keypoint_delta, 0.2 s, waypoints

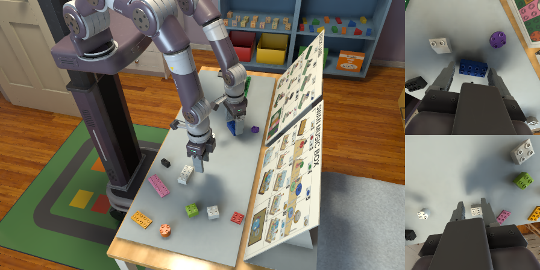R -51 790 672, 0 100 0, -36 0 -93, 40. L 69 832 896, 0 100 1, 37 1 -93, 78. Base. Camera 873, -4 70 71, 100 6 0

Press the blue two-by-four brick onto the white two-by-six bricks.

R500500500 L500508500500499499500499499 B500500500
